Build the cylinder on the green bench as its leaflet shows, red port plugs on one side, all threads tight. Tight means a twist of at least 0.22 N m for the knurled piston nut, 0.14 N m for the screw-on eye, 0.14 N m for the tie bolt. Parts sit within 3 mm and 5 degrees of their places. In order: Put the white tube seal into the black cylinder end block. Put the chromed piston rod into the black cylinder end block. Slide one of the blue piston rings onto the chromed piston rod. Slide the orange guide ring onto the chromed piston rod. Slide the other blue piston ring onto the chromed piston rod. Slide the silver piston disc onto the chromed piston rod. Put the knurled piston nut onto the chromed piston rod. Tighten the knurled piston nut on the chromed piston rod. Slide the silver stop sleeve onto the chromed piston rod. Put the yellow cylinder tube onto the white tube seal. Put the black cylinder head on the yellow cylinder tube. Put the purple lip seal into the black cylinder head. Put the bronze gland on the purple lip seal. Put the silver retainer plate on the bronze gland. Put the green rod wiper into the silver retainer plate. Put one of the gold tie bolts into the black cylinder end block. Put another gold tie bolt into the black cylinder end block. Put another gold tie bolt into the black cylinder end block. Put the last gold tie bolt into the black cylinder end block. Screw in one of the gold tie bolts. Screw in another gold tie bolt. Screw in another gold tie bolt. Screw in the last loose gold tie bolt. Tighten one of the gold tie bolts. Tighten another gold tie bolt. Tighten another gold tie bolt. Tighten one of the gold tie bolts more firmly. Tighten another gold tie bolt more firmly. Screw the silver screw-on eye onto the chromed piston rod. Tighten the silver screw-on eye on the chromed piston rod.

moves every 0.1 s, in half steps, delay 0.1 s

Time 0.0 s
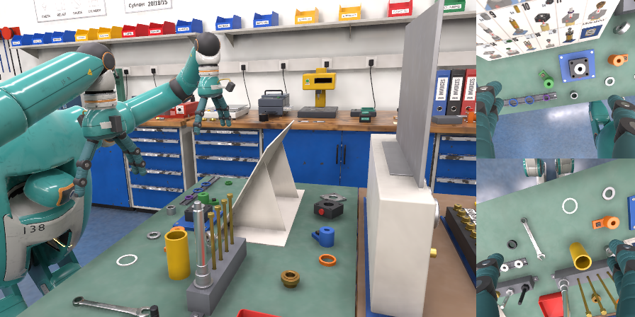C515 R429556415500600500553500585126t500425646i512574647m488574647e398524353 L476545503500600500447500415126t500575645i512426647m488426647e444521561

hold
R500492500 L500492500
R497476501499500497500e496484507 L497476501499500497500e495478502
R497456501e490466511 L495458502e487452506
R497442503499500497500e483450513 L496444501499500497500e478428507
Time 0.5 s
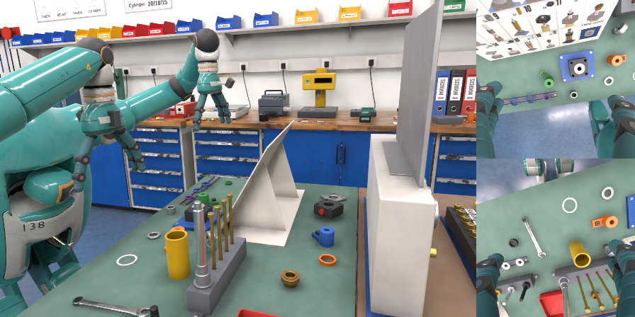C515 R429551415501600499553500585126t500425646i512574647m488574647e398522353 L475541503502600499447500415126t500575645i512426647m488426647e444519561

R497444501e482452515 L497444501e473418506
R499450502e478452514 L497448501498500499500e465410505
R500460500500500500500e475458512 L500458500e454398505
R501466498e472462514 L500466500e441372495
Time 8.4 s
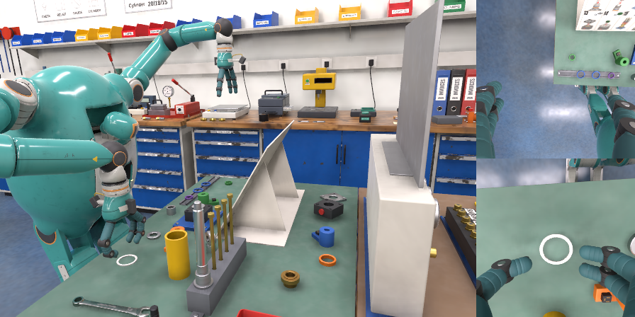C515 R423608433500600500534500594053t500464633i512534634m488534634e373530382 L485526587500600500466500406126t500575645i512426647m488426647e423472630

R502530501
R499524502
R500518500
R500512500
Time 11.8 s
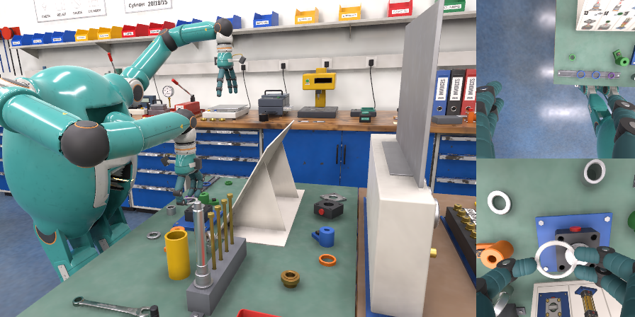C515 R459596481499600500534500594041t500471630i512528631m488528631e419537415 L485525587500600500466500406126t500575645i512426647m488426647e423472630

R516514527
R508506509
hold
R500500500
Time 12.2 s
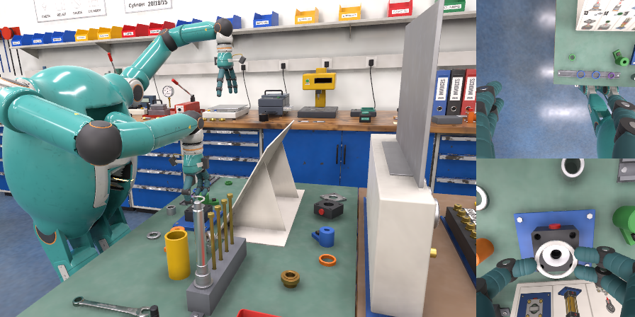C515 R462598486500600500533500594041t500471630i512528631m488528631e423538422 L484525587500600500466500406126t500575645i512426647m488426647e423472630

hold
R498508499
R498520499
R498526499
R500522500
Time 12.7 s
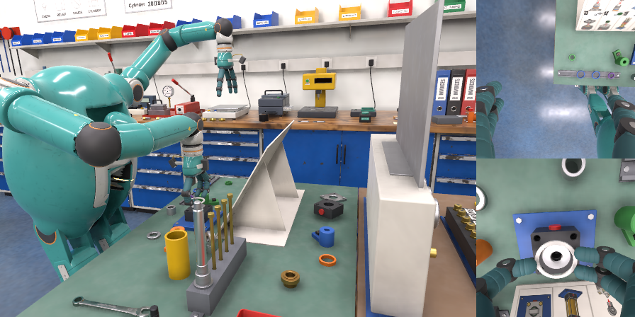C515 R462600486500600500533500594041t500471630i512528631m488528631e422540422 L484525587500600500466500406126t500575645i512426647m488426647e423472630

R500518500
R500516500
R500512500
hold
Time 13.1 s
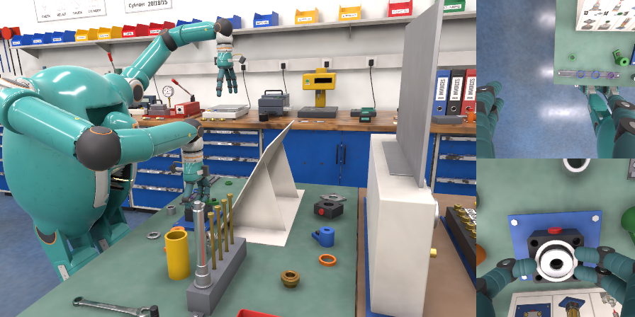C515 R462604486500600500533500594040t500471630i512528631m488528630e422542423 L484525587500600500466500406126t500575645i512426647m488426647e423472630

hold
R500500500
hold
hold
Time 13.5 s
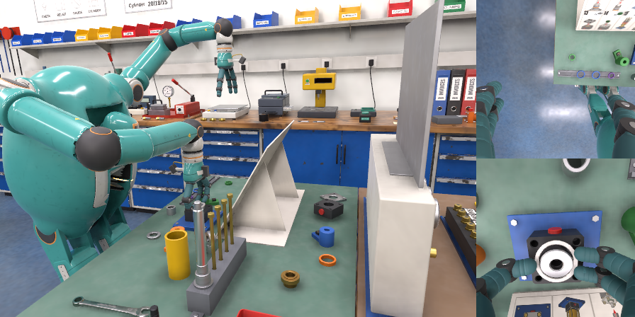C515 R462604486500600500533500594040t500471630i512528631m488528630e422542423 L485526587500600500466500406126t500575645i512426647m488426647e423472629

hold
Rm500498500
R502504501t500502499i500499499m500499500
R503506499t500499500i500501500m500501500
R501506498t500498500i500502500m500502500
Rt500496500i500504500m500503500
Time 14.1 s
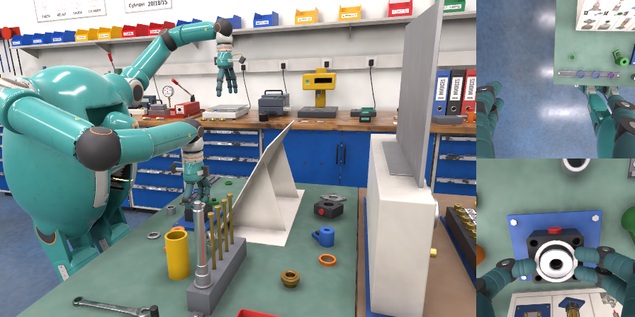C515 R462604486500600500533500594041t500470629i512528630m488528630e422542423 L484525587500600500466500406126t500575645i512426647m488426647e423472630

R500504500t500495502i500505502m500504503
Rt500494505i500506505m500505506
Rm500506507
Rt500498503i500504505
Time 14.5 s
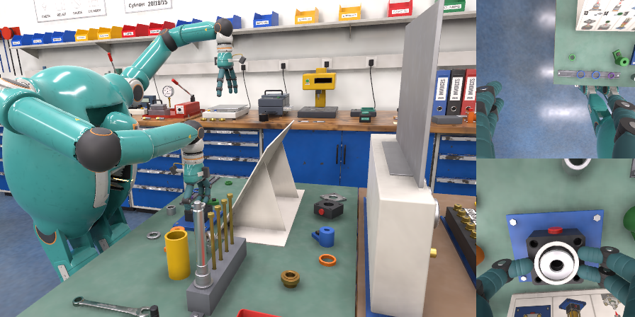C515 R462605486500600500533500594050t500465631i512532632m488532632e422542423 L485525587500600500466500406126t500575645i512426647m488426647e423472630

Ri500504503m500505503
Ri500504503m500505503
Rm500506503
Ri500505503
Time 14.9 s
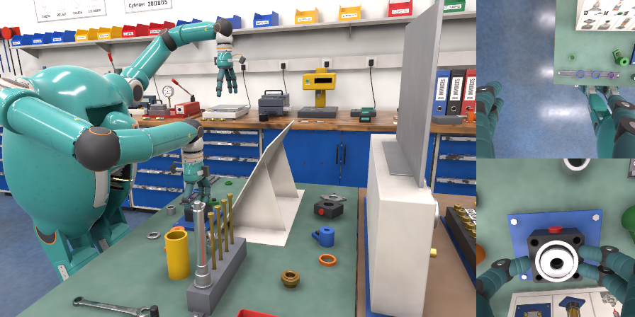C515 R462604486501600501533499594053t500464634i512534635m488533635e422542422 L484526587500600500466500406126t500575645i512426647m488426647e423472629

Rt500499500m500507502
Ri500506502m500507502
hold
Ri500506502m500507502
Ri500507502m500508502
hold
Rm500508502
R501504503i500507502m500508502
R501502503m500509502
R501500503i500507502
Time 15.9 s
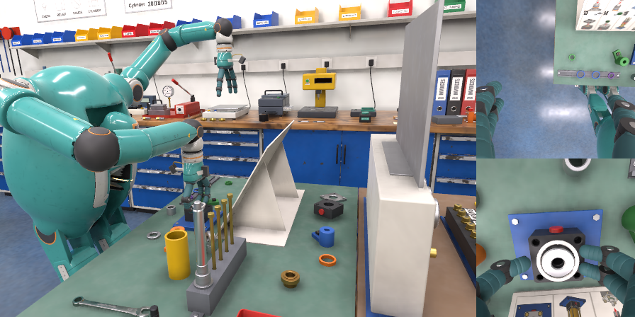C515 R462604485501600501533499594056t500463634i512535636m488535636e421542422 L484525587500600500466500406126t500575645i512426647m488426647e423472630

hold
Ri500499499m500497499
Ri500496498m500494498
Rt500502499i500494497m500493497
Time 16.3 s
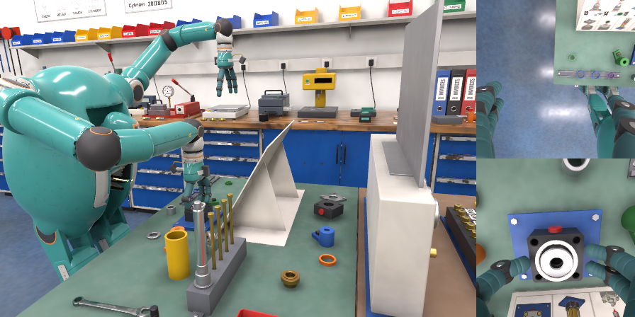C515 R462604486500600500533500594062t500463634i512541638m488542638e422542423 L485525587500600500466500406126t500575645i512426647m488426647e423472630

Rt500505495i500492494m500492494
R501500503499502502500t500504496i500493495m500493495
Rt500502497i500494496m500494496
Ri500496499m500495499
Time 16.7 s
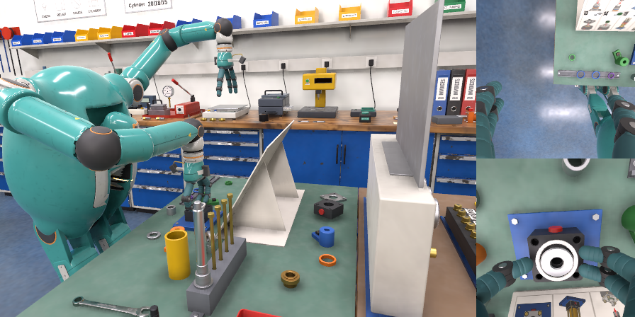C515 R462604486500600500534500594049t500467631i512532632m488533632e422542423 L484525587500600500466500406126t500575645i512426647m488426647e423472630

Rt500501499i500495499
Rt500502500i500495500m500495500
Rt500503500i500495500m500495500
Rt500503500i500499500m500498500
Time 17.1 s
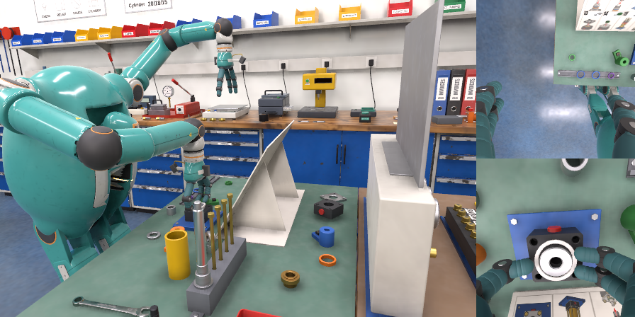C515 R462604486500600500534500594043t500468629i512527631m488528631e422541423 L484525587500600500466500406126t500575645i512426647m488426647e423472630

R499502497t500507500i500501500m500500499
Rt500503499i500499499m500498499
Rt500504499i500496499m500496499
Ri500494498m500494498
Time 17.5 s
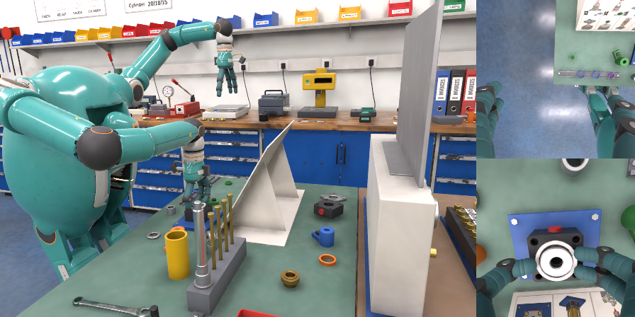C515 R462604486500600500534500594041t500470630i512528631m488528631e422541423 L484525587500600500466500406126t500575645i512426647m488426647e423472630

R500500500t500504498
R500498500
hold
R497500501
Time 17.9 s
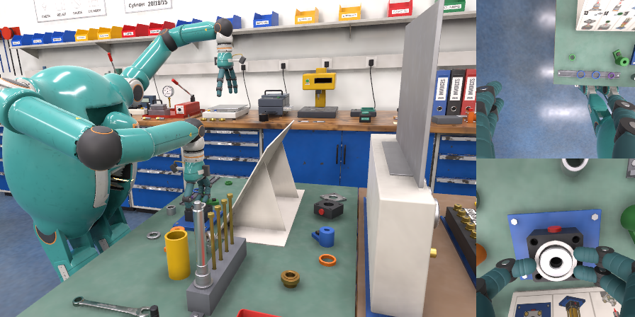C515 R462603486500600500534500594040t500470630i512527631m488527631e422541423 L485525587500600500466500406126t500575645i512426647m488426647e423472630

R497504501
R499506502
R500508500
R498510499
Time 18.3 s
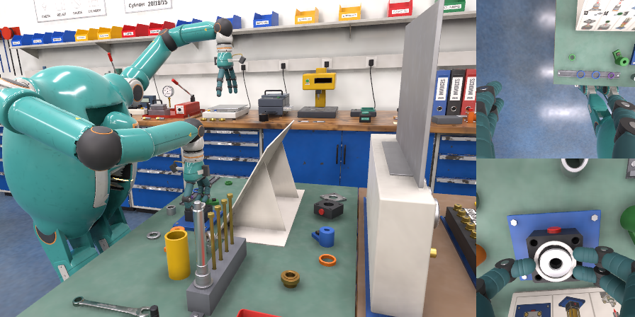C515 R462604486500600500534500594040t500469630i512527630m488526630e422542423 L484525587500600500466500406126t500575645i512426647m488426647e423472630

R498510499i500496499m500497500
hold
hold
hold
hold
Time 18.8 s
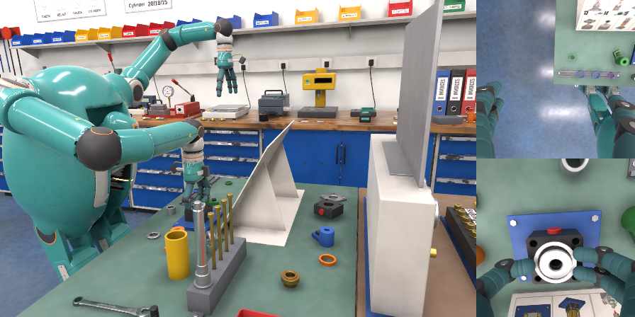C515 R462604486500600500534500594040t500469629i512526630m488527629e422542423 L484526587500600500466500406126t500575645i512426647m488426647e423472629

R500500500
hold
hold
hold
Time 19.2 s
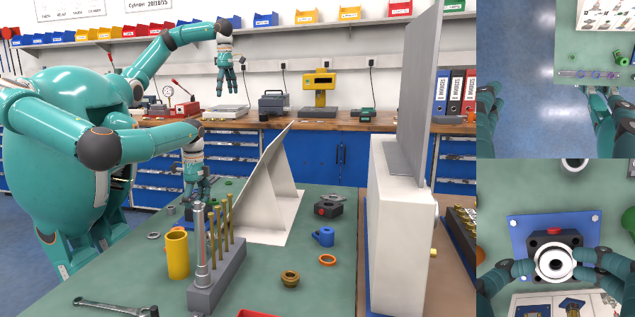C515 R462604486500600500534500594040t500469630i512526630m488527630e422542423 L484525587500600500466500406126t500575645i512426647m488426647e423472630

R500500500
hold
hold
hold
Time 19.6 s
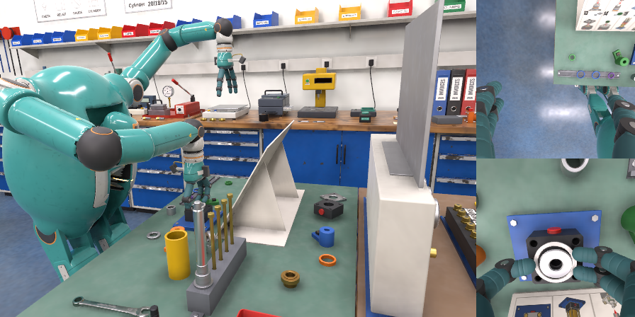C515 R462604486500600500534500594040t500469630i512526631m488527630e422542423 L484525587500600500466500406126t500575645i512426647m488426647e423472630

Rt500505498i500497499m500497500
R500504500t500502499i500499499m500499500
R500508500t500499500i500501500m500501500
Rt500498500i500502500m500502500
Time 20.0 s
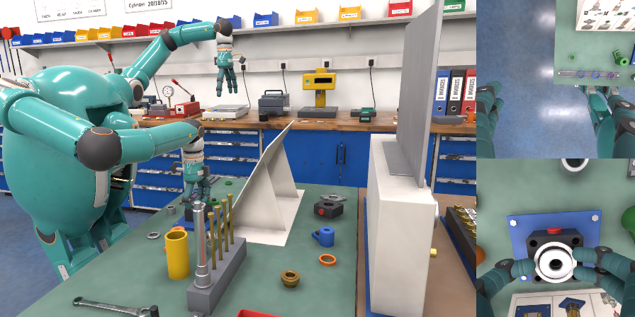C515 R462604486500600500534500594041t500469630i512526630m488527630e422542423 L484525587500600500466500406126t500575645i512426647m488426647e423472630

R498506499t500496500i500504500m500503500
Rt500495502i500505501m500504502
Rt500493506i500510506m500507506
Rt500497505i500507506m500507507
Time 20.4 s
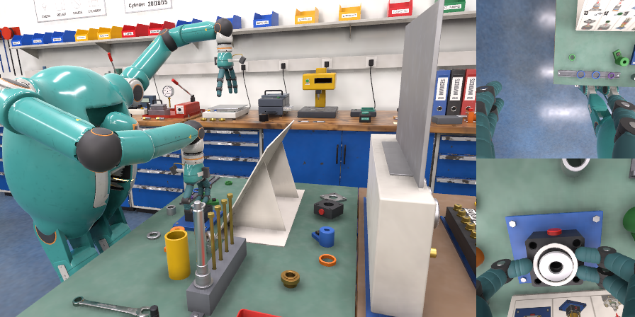C515 R462605486500600500534500594048t500465630i512530631m488531631e422542423 L485525587500600500466500406126t500575645i512426647m488426647e423472630

Ri500506505m500506506
Rt500499501i500504503m500505504
Ri500505502m500506503
R500510500500500500500i500505502
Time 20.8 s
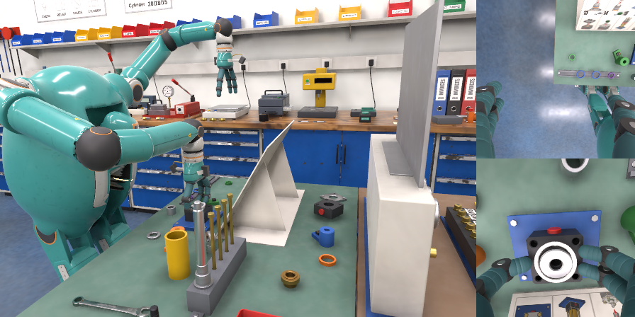C515 R462604486500600500534500594053t500464634i512534635m488533635e422542423 L484526587500600500466500406126t500575645i512426647m488426647e423472629

Rt500499499m500507503
Rt500499500i500506502
Rt500500501m500508503
hold
Ri500506503m500509503
hold
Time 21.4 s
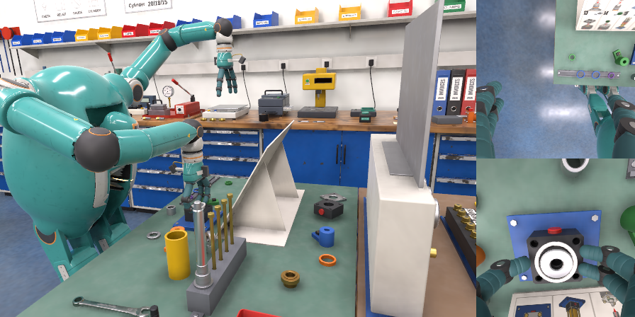C515 R462604486501600501534499594055t500463635i512535636m488535636e421542422 L484525587500600500466500406126t500575645i512426647m488426647e423472629

Rm500509503
Ri500501500m500501500
Rt500496503i500505503m500505503
Rt500484509i500516509m500516509
Rt500474511i500528512m500528512
Rt500469507i500535509m500535509
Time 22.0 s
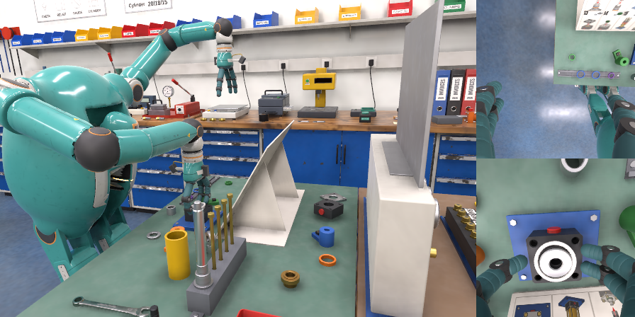C515 R462604486500600501534499594073t500454641i512543642m488543642e421542422 L484525587500600500466500406126t500575645i512426647m488426647e423472630

Rt500477502i500521503m500521503
Ri500512500m500512500
Ri500505499m500505499
hold
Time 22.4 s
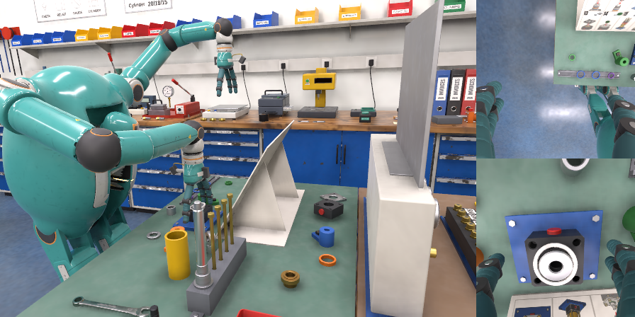C515 R462605486500600500534500594126t500426645i512572647m488572647e422543423 L484525587501600500466500406126t500575645i512426647m488426647e423472630

Rt500499500
R500500500t500504500i500496500m500497500
R501490498t500513500i500488500m500488500
R501476496i500488500m500488500
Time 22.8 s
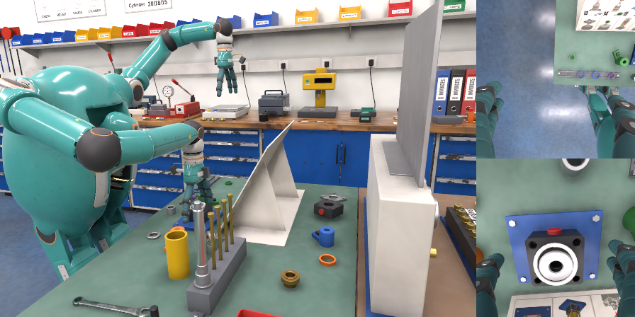C515 R462605486500600500534500594126t500426645i512573646m488573646e422542423 L484525587500600500466500406126t500575645i512426647m488426647e423472630

R505464491500504500500t500510500i500489500m500489500
R510458484500510500500t500507500i500488500m500489500
R513444473499514502500t500505500i500488500m500488500
R518428466499518502500t500505500i500488500m500489500
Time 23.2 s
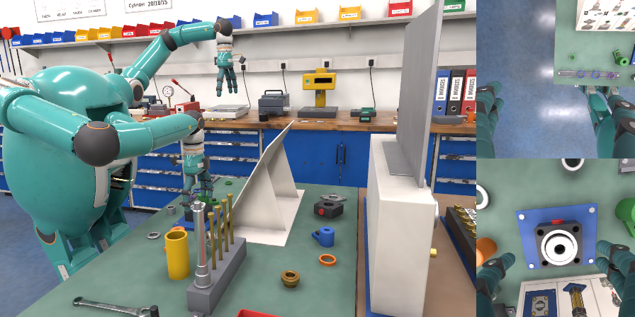C515 R464596483500600500538500592098t500441646i512555647m488556647e422539421 L484525587500600500466500406126t500575645i512426647m488426647e423472630

R522418461500522500500t500506500i500488500m500489500
R524414460500524500500t500507500i500488500m500488500
R523412457500522500500t500508500i500488500m500488500
R521412456500522500500t500509500i500488500m500488500
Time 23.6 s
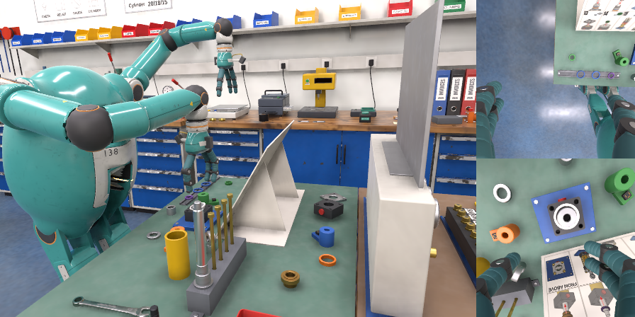C515 R468577475500600500553500585077t500448646i512541647m488543647e422529417 L484525587500600500466500406126t500575645i512426647m488426647e423472630

R524412455500524500500t500509500i500488500m500488500e496434486
R526412456499524502500t500509500i500489500m500488500e496422488
R523418451499524502500t500509500i500495500m500495500e491432489
R517428443500524500500t500511500i500495500m500495500e482436483
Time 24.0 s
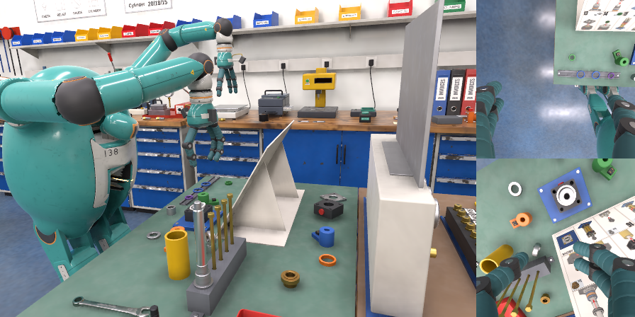C515 R474558465500600500568500574053t500459646i512528647m488529647e421515414 L484525587500600500466500406126t500575645i512426647m488426647e423472630

R511446425500524500500t500512500m500497500e474450472
R505468411500526500500t500503499m500497499e468474464
R502490401500526500500t500511497i500490497m500489497
R499496396500524500500t500503500i500499500m500499500
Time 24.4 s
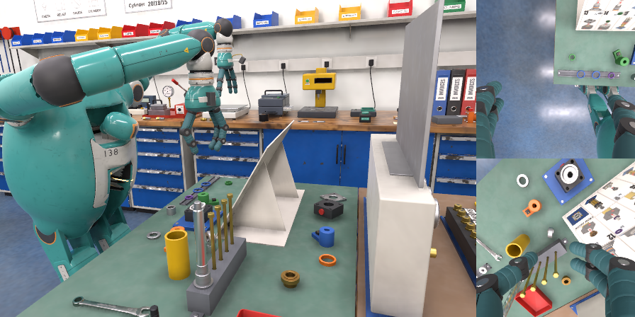C515 R476548447500600501581500559040t500469645i512525647m488525646e415505408 L484526587500600500466500406126t500575645i512426647m488426647e424473630

R497502398500522500500t500512498i500493498m500493499
R496504399498522499500t500501501i500505501m500504501
R498502400498524499500
R501500399500524500500
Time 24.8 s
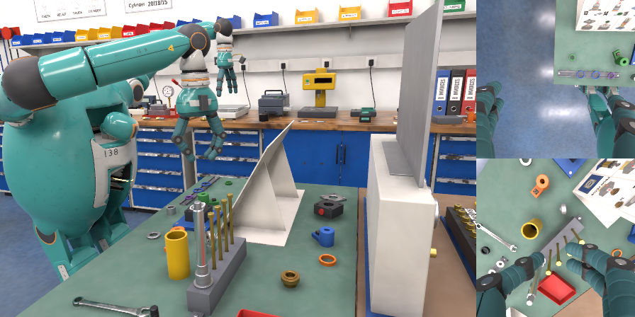C515 R475548427500600500589500546026t500477644i512520645m488520646e407506400 L484525587500600500466500406126t500575645i512426647m488426647e423473630

R499498398500522500500e478492484
R496500401500522500500
R496504406498522499500t500499500
R499514415497520501500
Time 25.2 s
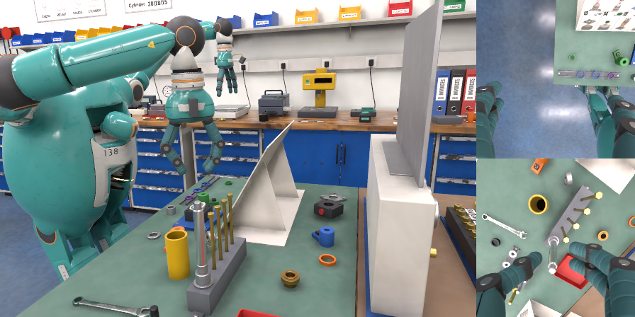C515 R475548402500600501596499527033t500475645i512525646m488524646e402505396 L484525587500600500466500406126t500575645i512426647m488426647e423472630

R500524443498514499500
R500536475500508500500
R500526494500504500500
R500510500
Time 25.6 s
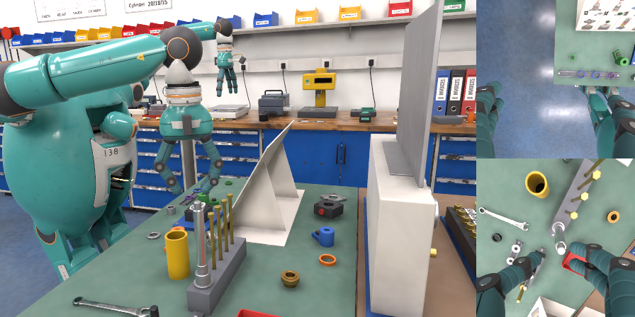C515 R474554392500600501598500518034t500474645i512525646m488524646e401508395 L485525587500600500466500406126t500575645i512426647m488426647e423472629

hold
hold
R506514500
R513528500
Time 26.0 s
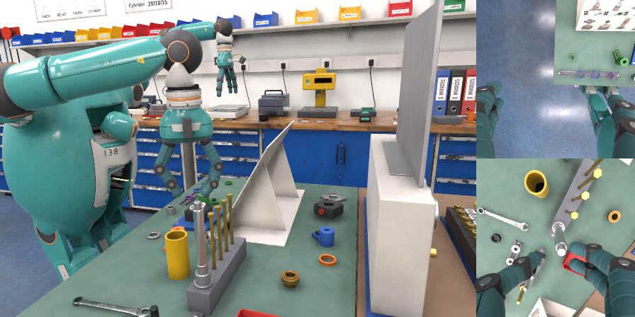C515 R474554392500600500598500518034t500474645i512525646m488524646e401508394 L484525587500600500466500406126t500575645i512426647m488426647e423472630

R511534499
R505532498
R501532498
R500530500
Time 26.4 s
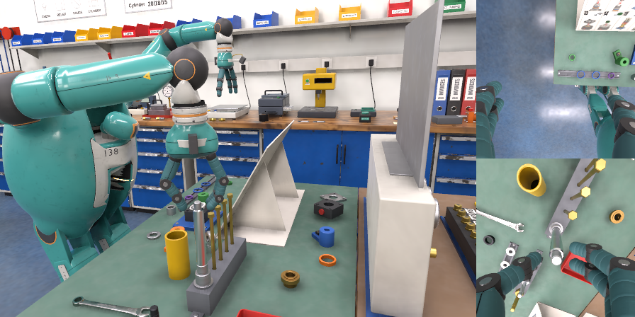C515 R476562391500600500598500518034t500474645i512525646m488524646e402512395 L485525587500600500466500406126t500575645i512426647m488426647e423472629

R500522500
R500516500
hold
R500502500
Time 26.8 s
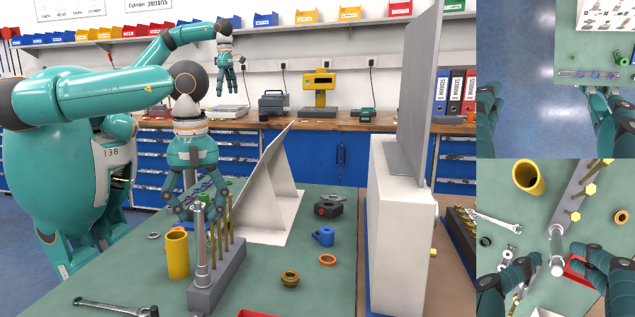C515 R476566391500600501598500518034t500474645i512525646m488524646e402514395 L485525587500600500466500406126t500575645i512426647m488426647e423472630

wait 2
Rt500504500i500496500m500496500
hold
Rt500504500i500496500
Rt500504500i500496500m500496500
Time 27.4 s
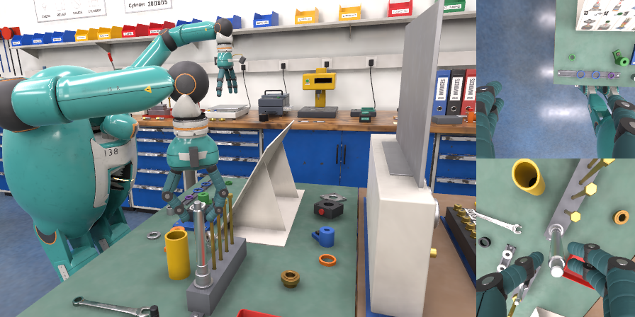C515 R476566391500600500598500518028t500477645i512522646m488522646e402514395 L484525587500600500466500406126t500575645i512426647m488426647e423472630

Rt500504500i500496500m500496500
Rt500504500i500496500
Rt500504500i500496500m500496500
Rt500504500i500496500m500496500
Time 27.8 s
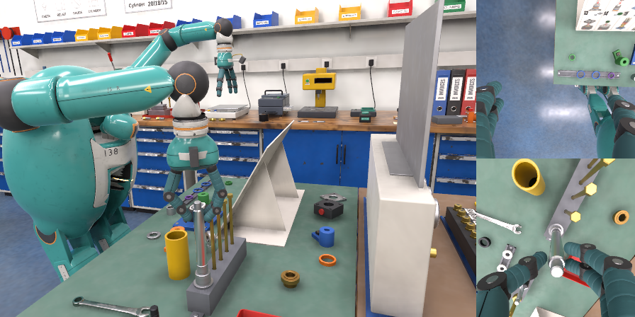C515 R476566391500600500598500518019t500481645i512518646m488518646e402514395 L484525587500600500466500406126t500575645i512426647m488426647e423472630

Rt500504500i500496500m500496500
Rt500502500i500496500m500496500
R502500501498500499500t500499500i500496500m500496500
Ri500495500m500501500
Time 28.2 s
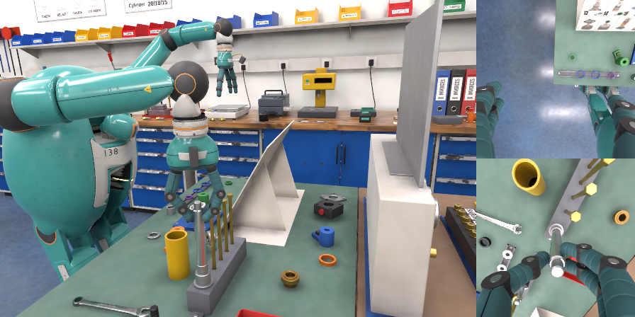C515 R476566391500600500598500518013t500484646i512514646m488514647e402514395 L484525587500600500466500406126t500575645i512426647m488426647e423472630

Rt500507498i500497499m500497499
Rt500519492i500490495m500488495
Rt500524489i500486493m500483493
Ri500485493
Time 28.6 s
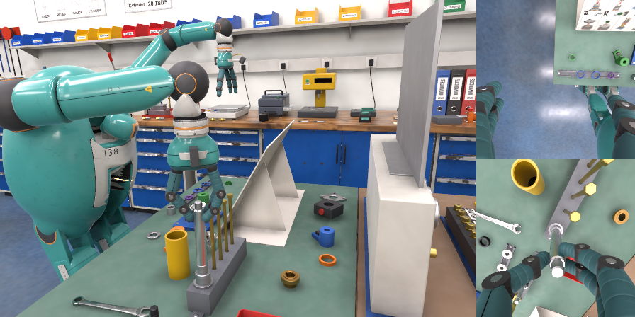C515 R476566391500600500598500518010t500486645i512512646m488513646e402514395 L484525587500600500466500406126t500575645i512426647m488426647e423472629

Rm500483493
Ri500485493
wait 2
R500494500
R500486500
R500478500t500522489i500484493m500482492
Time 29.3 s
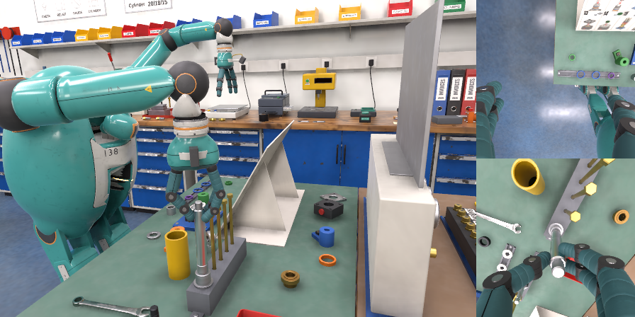C515 R476566391500600500598500518009t500487645i512512646m488513646e402514395 L485525587500600500466500406126t500575645i512426647m488426647e423472629

R499470502t500524487i500482492m500479491e501478503
R499458502t500527485i500479490m500477489e503474503
R500450500500496500500t500528483i500478489m500476488e504476506
R500440500501492503500e508472509
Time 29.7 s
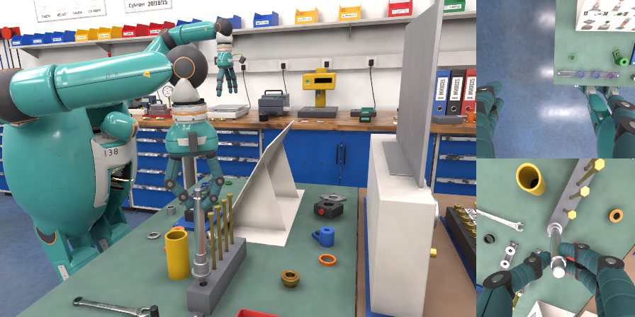C515 R476559391501600500598500518008t500487645i512511646m488513646e402511395 L484525587500600500466500406126t500575645i512426647m488426647e423472630

R501424503500488500500t500528484e509464511
R499410504500484500500e509458516
R497396501500480500500e511450523
R498398506500478500500e518450529
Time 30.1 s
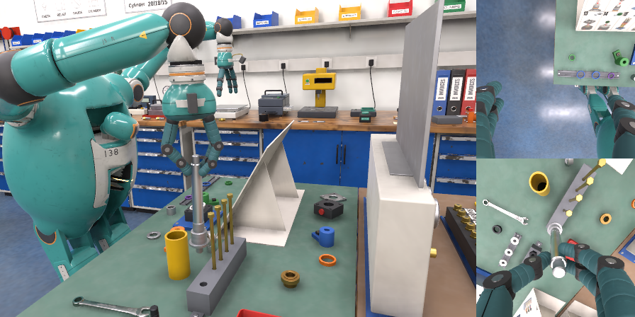C515 R476541391501600500596500529008t500487644i512511646m488513646e404503397 L485525587501600500466500406126t500575645i512426647m488426647e423473630

R499402515500478500500e517448531
R496420543499478502500e502448524
R490446573499476502500e488452511
R487468588500476500500e480456502
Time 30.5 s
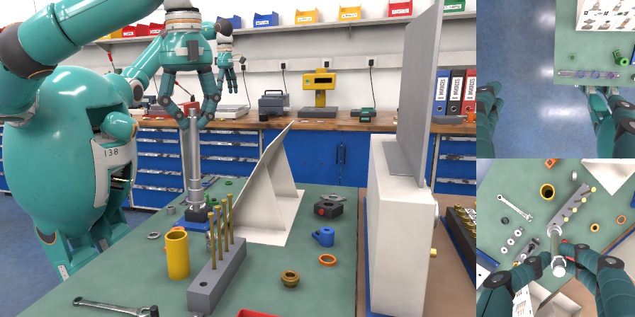C515 R476523398500600500589500545008t500487644i512511646m488513646e406492403 L485526587500600500466500406126t500575645i512426647m488426647e423472629

R486486597500480500500e485472501
R485498599500482500500e495488502
R487496601502480501500e504492508
R487494601502480501500e510492514
